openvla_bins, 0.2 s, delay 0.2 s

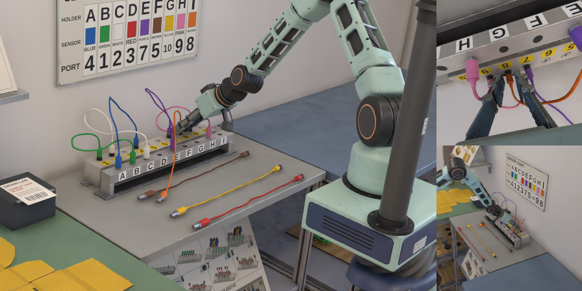R -96 -54 2063, -61 41 68, -66 21 -72, 24. Base. Camera 855, 9 -92 -39

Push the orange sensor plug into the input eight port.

136 113 115 128 128 128 44 128 128 128
